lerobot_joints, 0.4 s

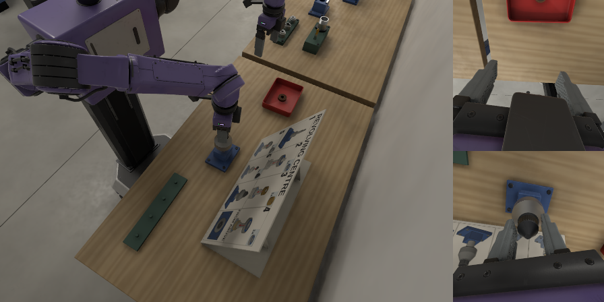R joints 124 3 52 80 -24 -80 51, 515 12 139, 0 0 -100, -46 89 0, 39. L joints 170 11 -16 114 7 -63 5, 428 378 198, 0 0 -100, 0 -100 0, 94. Torso joints 754. Base. Camera 790 -373 809, -29 43 -85, 80 60 3
{"right_j1.pos": 124.1, "right_j2.pos": 3.3, "right_j3.pos": 52.0, "right_j4.pos": 80.4, "right_j5.pos": -24.0, "right_j6.pos": -79.6, "right_j7.pos": 51.0, "right_grip.pos": 42, "left_j1.pos": 169.6, "left_j2.pos": 11.5, "left_j3.pos": -16.2, "left_j4.pos": 113.5, "left_j5.pos": 7.2, "left_j6.pos": -62.5, "left_j7.pos": 4.7, "left_grip.pos": 100, "t1.pos": 753.7, "forward.pos": 0.0, "left.pos": 0.0, "turn_left.pos": 0.0}

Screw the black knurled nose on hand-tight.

{"right_j1.pos": 114.8, "right_j2.pos": 9.0, "right_j3.pos": 64.2, "right_j4.pos": 80.5, "right_j5.pos": -35.0, "right_j6.pos": -88.9, "right_j7.pos": 0.8, "right_grip.pos": 42, "left_j1.pos": 169.6, "left_j2.pos": 11.5, "left_j3.pos": -16.2, "left_j4.pos": 113.6, "left_j5.pos": 7.2, "left_j6.pos": -62.5, "left_j7.pos": 4.7, "left_grip.pos": 100, "t1.pos": 753.8, "forward.pos": 0.2, "left.pos": 0.0, "turn_left.pos": 0.0}
